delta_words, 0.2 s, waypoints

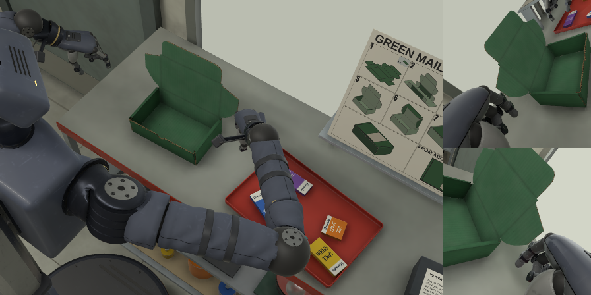R 58 1246 881, -7 99 15, -15 -16 98, 33, tips 15 14 124, 15 80 125, 6 44 74, -10 40 66, -22 39 59. L -352 1200 1084, 17 99 2, -97 17 -15, 41, tips 15 -9 125, 15 -85 125, 6 -44 74, -10 -40 66, -21 -39 59. Base. Camera 1370, 0 83 56, 100 -1 0

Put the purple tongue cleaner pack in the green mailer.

R right 30 up 3 near 12 tipnear 2 cw 9 open 2t500499500i500501500m500499499r500500500l500500500 L right 0 open 1t500500500i500500500m500500500r499500500l500500500
